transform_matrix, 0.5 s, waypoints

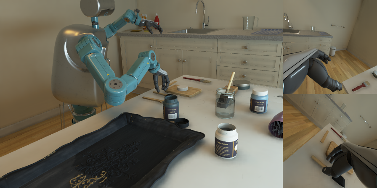R 472 -180 795, 0 1 -100, 78 63 0, 25, tips 15 27 125, 21 67 125, 4 67 125. L 517 281 1060, 49 -59 -64, -77 -64 0, 80, tips 15 0 125, 21 -94 125, 4 -95 126. Camera 311 -1422 1220, 4 94 -34, 100 -7 -7
right matrix: -0.626 0.780 -0.002 0.472 0.780 0.626 0.007 -0.180 0.007 0.003 -1.000 0.795; gripper: 0.025; thumb: 0.015 0.027 0.125; index: 0.021 0.067 0.125; middle: 0.004 0.067 0.125
left matrix: 0.415 -0.766 0.491 0.517 -0.494 -0.643 -0.586 0.281 0.764 0.001 -0.645 1.060; gripper: 0.080; thumb: 0.015 0.000 0.125; index: 0.021 -0.094 0.125; middle: 0.004 -0.095 0.126

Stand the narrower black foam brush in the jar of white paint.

right matrix: -0.625 0.780 -0.002 0.471 0.780 0.625 0.007 -0.180 0.007 0.003 -1.000 0.771; gripper: 0.024; middle: 0.004 0.067 0.126
left thumb: 0.015 0.001 0.125
